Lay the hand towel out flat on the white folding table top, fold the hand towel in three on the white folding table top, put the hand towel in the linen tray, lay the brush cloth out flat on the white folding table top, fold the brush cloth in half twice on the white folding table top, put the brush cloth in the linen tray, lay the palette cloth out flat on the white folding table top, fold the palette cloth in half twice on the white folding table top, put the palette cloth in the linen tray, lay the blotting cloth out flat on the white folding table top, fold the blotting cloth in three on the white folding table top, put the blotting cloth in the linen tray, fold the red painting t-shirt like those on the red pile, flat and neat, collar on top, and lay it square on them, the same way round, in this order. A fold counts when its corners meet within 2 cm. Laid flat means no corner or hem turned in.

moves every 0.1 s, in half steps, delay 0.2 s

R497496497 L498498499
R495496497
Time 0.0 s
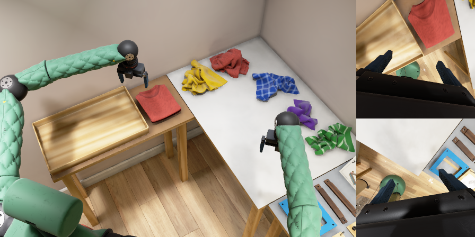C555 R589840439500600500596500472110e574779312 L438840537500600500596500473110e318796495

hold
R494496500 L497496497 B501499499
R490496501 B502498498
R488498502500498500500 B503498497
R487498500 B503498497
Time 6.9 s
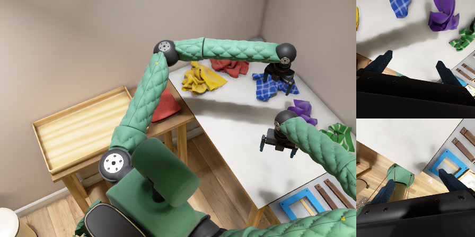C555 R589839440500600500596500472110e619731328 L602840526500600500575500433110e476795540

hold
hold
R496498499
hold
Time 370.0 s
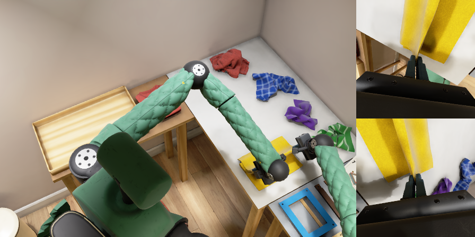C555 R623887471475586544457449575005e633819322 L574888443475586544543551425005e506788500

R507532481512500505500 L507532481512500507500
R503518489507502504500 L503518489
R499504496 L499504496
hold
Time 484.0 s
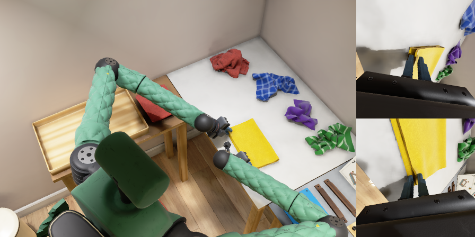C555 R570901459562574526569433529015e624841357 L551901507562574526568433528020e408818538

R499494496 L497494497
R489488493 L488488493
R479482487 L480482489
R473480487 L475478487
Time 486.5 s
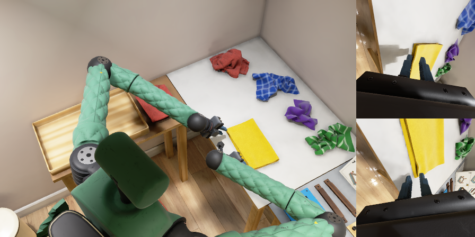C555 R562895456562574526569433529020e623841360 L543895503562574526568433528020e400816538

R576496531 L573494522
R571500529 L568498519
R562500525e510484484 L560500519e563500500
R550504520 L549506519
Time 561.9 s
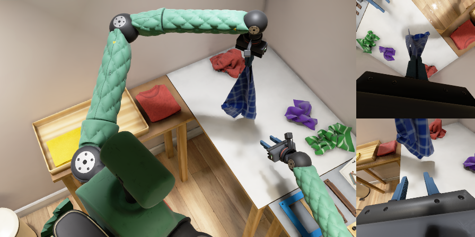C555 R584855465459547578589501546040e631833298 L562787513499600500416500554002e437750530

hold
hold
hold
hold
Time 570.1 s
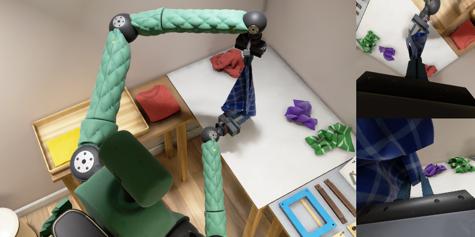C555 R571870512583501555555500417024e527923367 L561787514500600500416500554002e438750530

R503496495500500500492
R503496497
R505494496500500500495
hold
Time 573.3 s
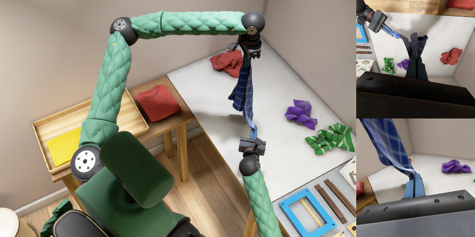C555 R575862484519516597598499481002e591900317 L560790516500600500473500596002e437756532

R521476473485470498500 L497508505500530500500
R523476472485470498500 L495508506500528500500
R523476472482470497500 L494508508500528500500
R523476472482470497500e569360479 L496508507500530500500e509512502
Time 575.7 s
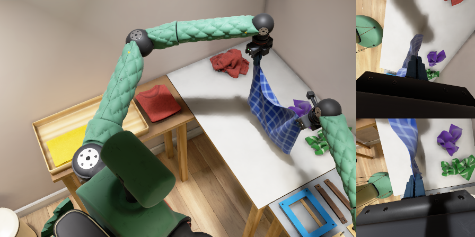C555 R615826466482592533589501546002e638804325 L577811536503600497582500557002e449774534

R525478513472500483500 L522520518492512494500
R525478513472500483500e489444574 L522520518492512494500
R522478512473500485500 L522518516492510494500e541524490
R512482507482500489500 L512510511494506495500
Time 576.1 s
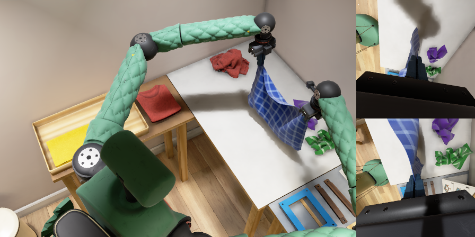C555 R621822469493599513589501546002e637796338 L583816541506599490586500551002e453779533

L501498504
R497500497
hold
hold
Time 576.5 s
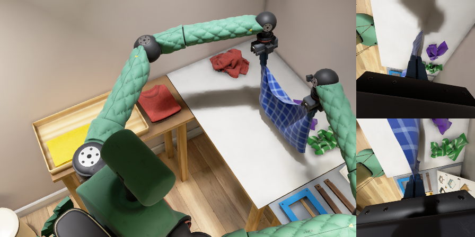C555 R624820471500600499589500546002e636786346 L586820544509598485589499546002e456781533

hold
R497498503 L498498501
R495496504
R494496502 L498498499
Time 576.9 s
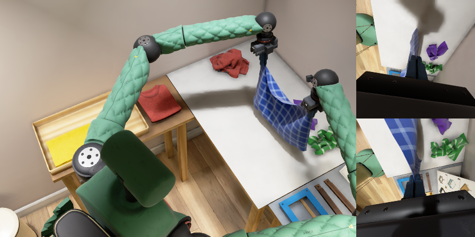C555 R624820470500600500589500546002e636787346 L586819543509599485589499546002e456781533

L498496499
hold
L498496499
hold
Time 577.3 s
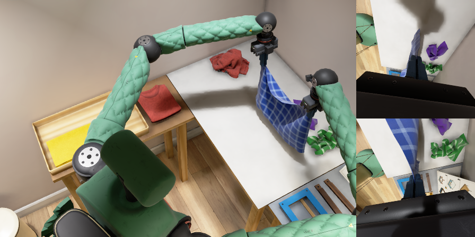C555 R624820471500600500589500546002e636787346 L586820543509599485589499546002e456781533

hold
hold
hold
hold
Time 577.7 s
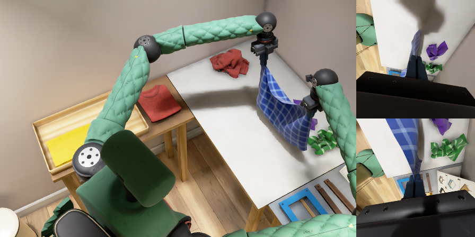C555 R624820471500600500589500546002e636787346 L586819543509599485589499546002e456781533

hold
hold
hold
hold
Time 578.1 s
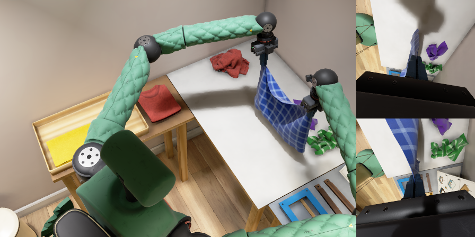C555 R624820471500600500589500546002e636787346 L586819543509599485589499546002e456781533

hold
hold
hold
hold
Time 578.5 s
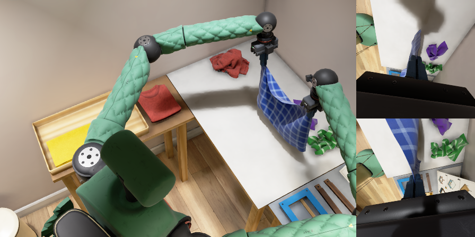C555 R624820471500600500589500546002e636787346 L586819543509599485589499546002e456781533

hold
hold
hold
hold
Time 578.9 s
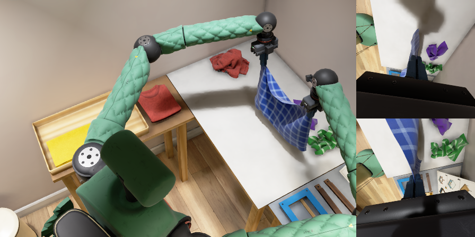C555 R624820471500600500589500546002e636787346 L586819543509599485589499546002e456781533

hold
hold
hold
R505504503 L504506505
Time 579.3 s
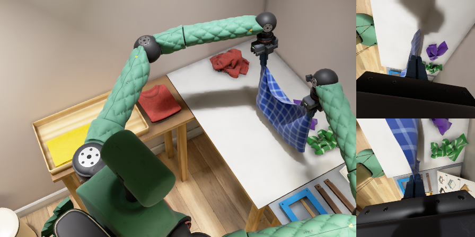C555 R624820471500600500589500546002e636787346 L586819543509599485589499546002e456781533

R512514505 L510514512
R517518507 L515518514
R521518506 L519518513
R521516506 L518518511
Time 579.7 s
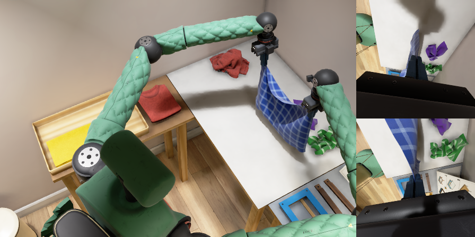C555 R625821472500600500589500546002e636787346 L587821545509599485589499546002e458782532

R520516504 L516516512
R518516505 L512516513
R518514503 L512516511
R509508503 L507510508
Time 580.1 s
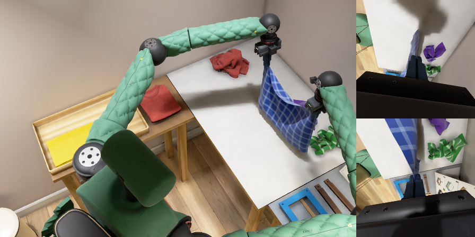C555 R630826473500600499589500546002e636790347 L592825548508599485589499546002e462784531

hold
hold
hold
hold
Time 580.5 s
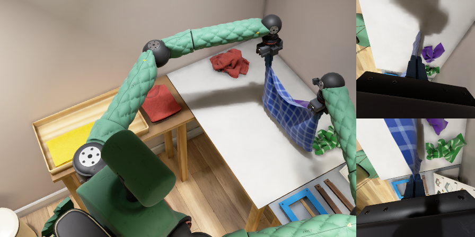C555 R633828474500600500589500546002e636791348 L594828550508599485589499546002e465785530

R498496499
R498496499 L496496499
hold
hold
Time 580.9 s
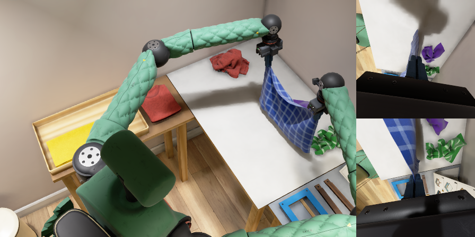C555 R633828474500600500589500546002e636791347 L594828549509599485589499546002e465785530

hold
hold
hold
hold
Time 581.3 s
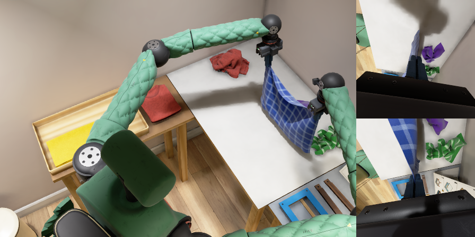C555 R633828474500600500589500546002e636791347 L594828549509599485589499546002e464785530

hold
hold
hold
hold
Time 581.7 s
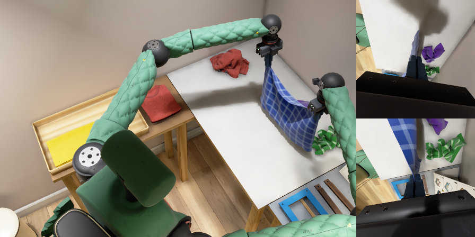C555 R633828474500600500589500546002e636791347 L594828549509599485589499546002e464785530

hold
hold
hold
hold
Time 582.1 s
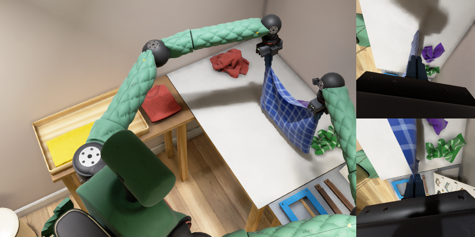C555 R633828474500600500589500546002e636791347 L594828549509599485589499546002e464785530

hold
hold
hold
hold
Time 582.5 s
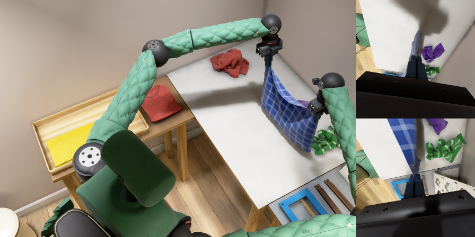C555 R633828474500600500589500546002e636791347 L594828549509599485589499546002e464785530

hold
hold
R497516497 L496516499502500501500
R496536493 L491534498507500502500
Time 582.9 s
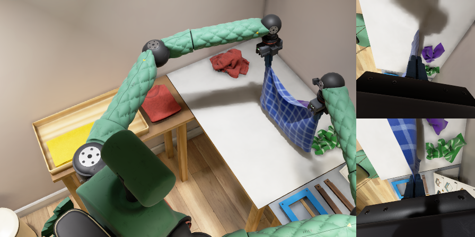C555 R633828474500600500589500546002e636791347 L594828549509599485589499546002e464785530

R488544489501500498500 L484542494506500500500
R477536486505500494500 L474534489505500494500
R465528481506500492500 L464528484504500493500
R458524477503500491500 L457524482505500490500
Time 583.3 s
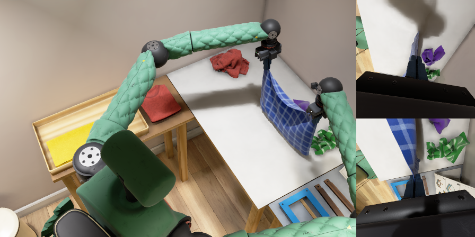C555 R633835472501600500589499546002e636794346 L592834549508599489589498546002e463787531

R456520478503500491500 L458520477505500490500
R456520478503500491500 L458522479503500491500
R458522477505500490500 L458524477503500491500
R458522479506500492500e501510496 L456526480503500491500
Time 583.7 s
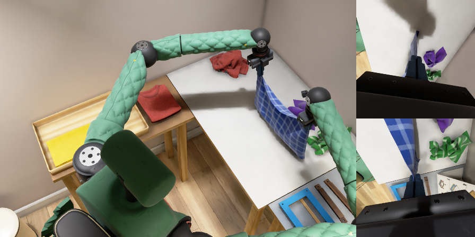C555 R625841468507600504589492546002e637797340 L585840545514599493588491546002e450791535

R459524483506498492500 L458524479503500491500e457518509
R461524482505498490500 L461526480505500490500
R463524480505500490500 L463522480505500490500
R464532477503500491500 L462532478503500491500
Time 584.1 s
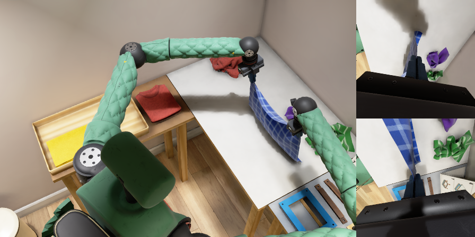C555 R617846464514599507588484546002e637798336 L576847541521598495587484546002e437795538

R465532479503500491500 L465532481505500490500
R463532482505500490500 L468534483505500490500
R464532484507500489500 L467534481505500490500
R466532483507500489500 L466534479505500488500
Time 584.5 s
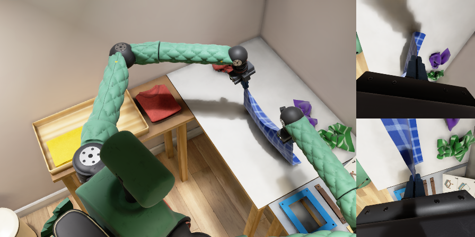C555 R609853460521597511586476545002e638801334 L569853537528596500586475545002e426798540

R468534483505500488500 L465534479505502488500
R467536481505500488500 L463534482505500488500
R468534483505500490500 L466534483505500490500
R469536480505500490500 L465536481505500490500
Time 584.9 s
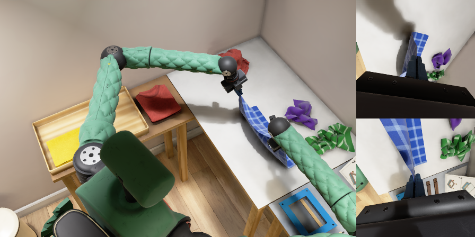C555 R602861456529594515584467544002e638804333 L562860533536593503583466544002e416803540

R470536482505500488500 L467534481505500490500
R468538483507500488500 L467536481505500488500
R466538483507500489500 L468534485505500488500e467520495
R466538483505500490500 L468534485505500490500
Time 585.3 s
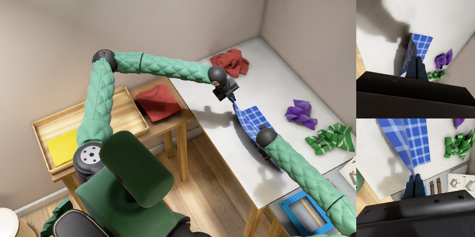C555 R595868453537591519581459542002e637809333 L554869530543590507580458542002e406807540

R468536483505500488500 L470534482507500489500
R470538482505500488500 L471538480507500488500
R470538482507500489500 L472540483505500488500
R470538482507500489500e493528519 L472540483505500490500
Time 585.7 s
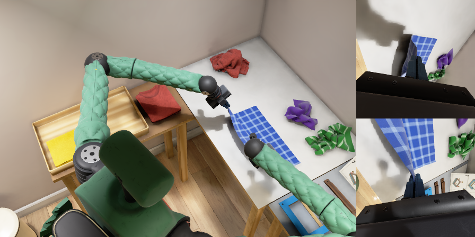C555 R588877450544587522577451540002e636814335 L548876526550586511577450540002e397811539

R471538481505500490500 L472538483505500490500
R470540482505500490500 L470540484505500490500
R472540483505500490500 L474538483507500488500
R472540483505500488500 L474540483507500488500e478526490
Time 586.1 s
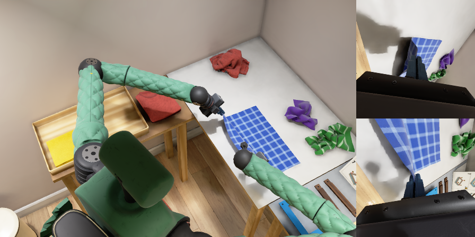C555 R582886446550582526573443538002e635820338 L542886523557581514573443538002e389817537

R472540483505500490500 L474540483505500490500
R475540485506500492500 L475538485504500493500
R476542484504500493500e491530517 L475540485503500495500
R476542484503500495500 L476538484503500495500
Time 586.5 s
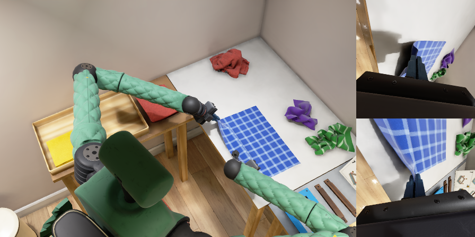C555 R576894443556577529569436536002e633827341 L536894520563576517568436536002e382823534

R486524489501500498500 L486522488
R496508495
hold
hold
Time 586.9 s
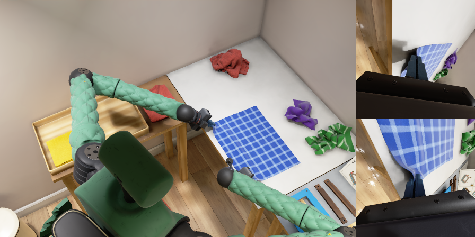C555 R572902441559574531566433534002e631833344 L532902518566573518565433535002e377827532

hold
hold
L501496498
R501498498 L503498497
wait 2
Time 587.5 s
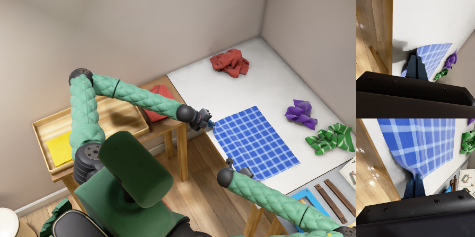C555 R572903441559574531566433534002e631833344 L532902518566573518565433535002e377827532

R501498496
hold
R498498494 L498496499502500499500
R495500491 L496498499502498501500
R495500489 L491502498502498501500
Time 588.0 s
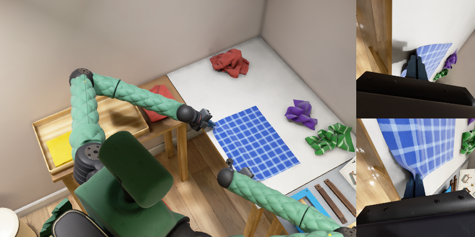C555 R572903441559574531566433534002e632833343 L532902518566573518565433535002e377828532

R494500487 L491502498504496501500
R494500487 L490502501504496501500
R493500485 L492500500503496503500
R493500485 L490500501503498503500
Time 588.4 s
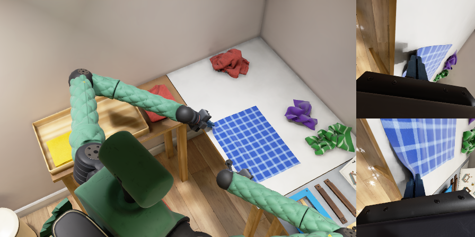C555 R571903439559574531566433534002e631834343 L531903518565573521565432534002e377828532

R493502485 L491502498504498501500
R495502489 L494502500502498501500
hold
L499496498
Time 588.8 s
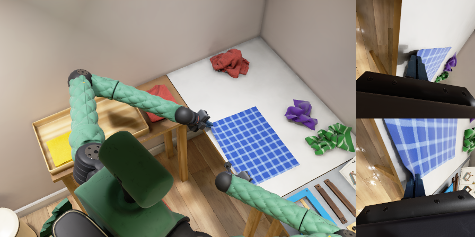C555 R570904437559574531566433534002e631835341 L529904519563573524565432534002e376829531

hold
hold
hold
R501496496500500500514 L499498498502498499507
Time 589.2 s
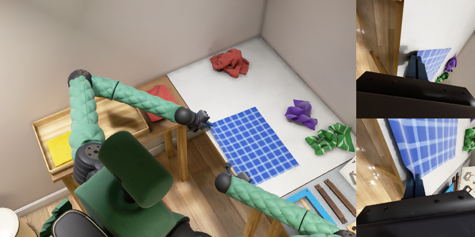C555 R569904436559575531566433534002e631835341 L529904519563574524566433534002e376829531

R501498498500500500508
R499498498 L499496498500500500500
hold
R498500499500500500506 L499498498500500500507
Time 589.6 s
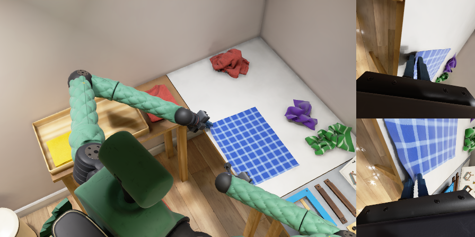C555 R570904436559574531566433534014e631835341 L528904519563574525565432535009e376829531

hold
R499498498 L499498496
hold
hold
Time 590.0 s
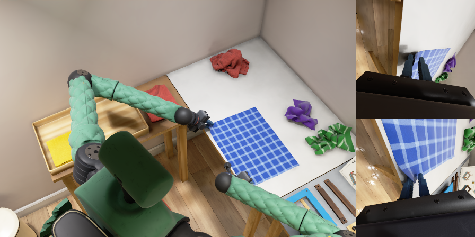C555 R570904436560574531566433534015e631835341 L529903519563573525565432534015e376829531

R492492494e502494506 L494490493
R484482490 L484480490
R479472487 L479472487
R478472488 L479470485
R477472486 L478472488e487482500
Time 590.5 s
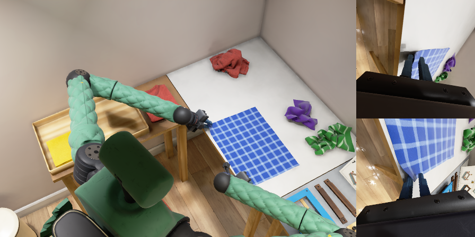C555 R568902435559574531566433534016e631834343 L526901518563574525565432535016e374828531

R479474487 L478474490
R486480489 L485480492
hold
hold
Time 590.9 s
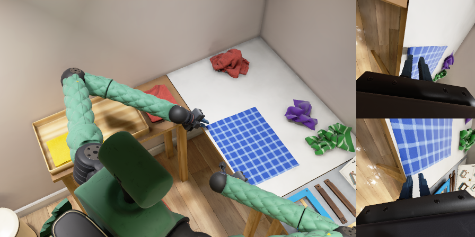C555 R563896433559574531566433534016e631834344 L522896516563574525565432535016e369824530

R499498498
hold
L499496496
hold
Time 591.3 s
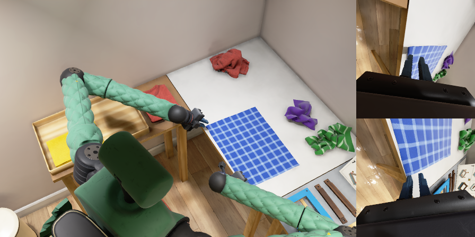C555 R563896433559574531566433534016e631834345 L522896516563574525565433535016e368824530

hold
hold
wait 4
R514488511492490502504 L502490493502508508504
R530480522483480507507 L504482486505514515508
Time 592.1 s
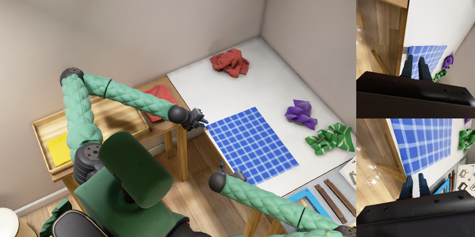C555 R563896433559574531566433534016e631834345 L521896516563574525565433535016e368824530

R538474528480476508500e519438480 L507476483506518519500
R537476524480474508504 L507478483506518521503
R535474525480474508500 L508478485506516519500
R537474526480476508504 L507476483504516520504
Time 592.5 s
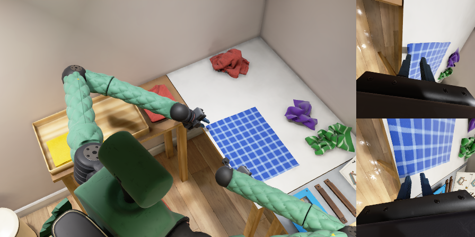C555 R568893437553580529564440548023e634826342 L522893514558578522574438527024e372821532

R536472529481476508500 L506476484504518520500
R536472529480474508503e507452496 L507476483506518521503
R535474527480474508500 L507476483506516521500
R536472529480474510504 L507476483506516519504
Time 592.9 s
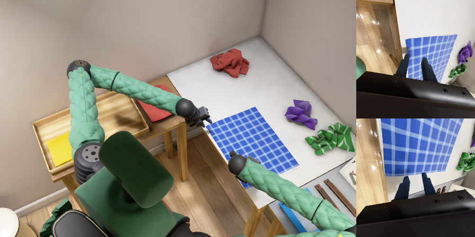C555 R575888443543586526556452567031e636816339 L524889511549585518584448515031e378816534

R535474527480476510500 L507480483504518520500
R533476528481476508503 L509480483506518519503
R530484531483476507500 L511484480505520517500
R529488533485476507500 L510488478503522518500e551484510
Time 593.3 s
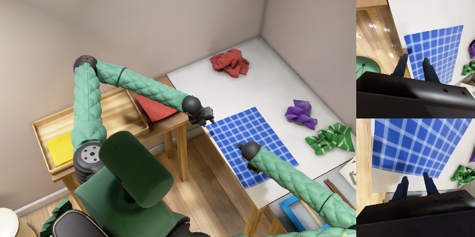C555 R583883450533593519544467583038e637807338 L525885508538591516592461502038e387811537

R526496536489476505500 L511494474502526514500
R522500539492476507500 L513498473502528512500
R520504544493476506500e495498533 L514504471501532510500
R520504544493478506503 L516504470501532510503
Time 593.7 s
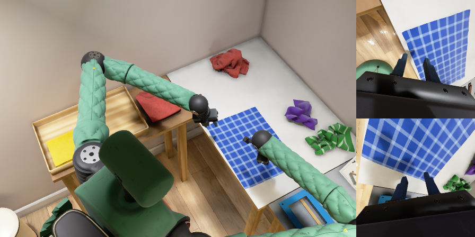C555 R589881457525596514530479593041e637803342 L528882504530595513595472485041e395808539

R520506544493478506500 L515504468501532510500e550490506
R519506542493478506504 L516502470501532510504
R520508538495478504500e493502538 L517502472501530510500
R520506540495476504500 L518502470501530510500
